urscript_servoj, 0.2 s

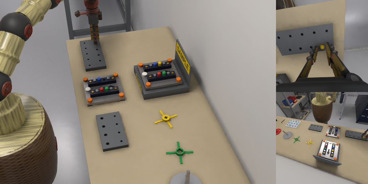R joints -56 58 18 46 0 57 62, 472 664 58, 1 0 -100, 9 100 0, 30. Torso joints 265. Base. Camera 308 -1055 1298, 17 70 -69, 97 -23 0
servoj([-0.9851, 1.0175, 0.3143, 0.7990, -0.0052, 1.0011, 1.0748])
rq_move(197)
set_torso([0.265])
set_base([0.000, 0.000, 0.0000])

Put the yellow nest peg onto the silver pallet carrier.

servoj([-0.9857, 1.0300, 0.3163, 0.7932, -0.0054, 0.9901, 1.0755])
set_base([0.000, 0.000, -0.0001])
